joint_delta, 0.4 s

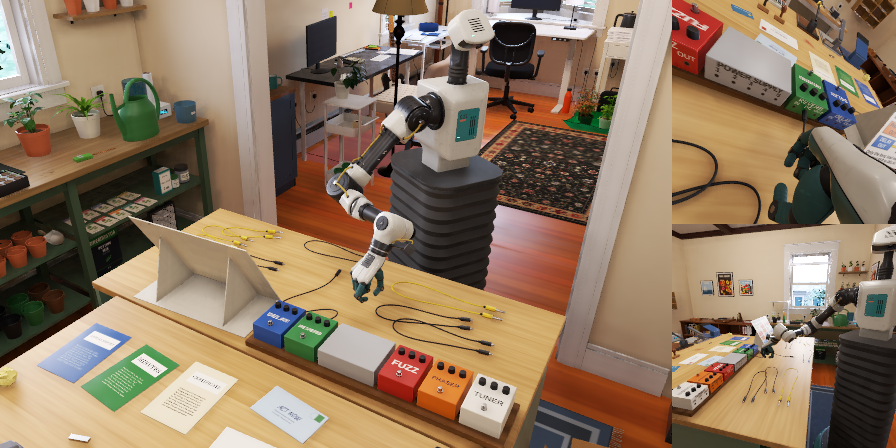R joints -9 47 106 14 -89 89, 359 -516 59, 2 10 -99, 23 -97 -9, 12, tips 17 28 107, 17 66 108, 6 43 74, -10 40 66, -21 39 59. Torso joints 430. Base. Camera 1550 -1187 1051, -79 37 -48, 43 90 0

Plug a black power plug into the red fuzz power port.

R457466544442573383500t500500500i500500500m500500500r500500500l500500499 B500500500
